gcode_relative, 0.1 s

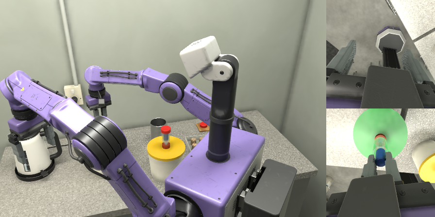R 644 -117 279, 0 0 -100, -42 -91 0, 21. L 525 263 417, 0 0 -100, 0 -100 0, 94. Base. Camera -204 652 977, 48 -72 -50, -83 -55 -2

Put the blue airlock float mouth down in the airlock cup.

T1 G91 G1 X0.1 Y0.1 Z-2.3 A0.0 B0.0 C0.0 S15.4
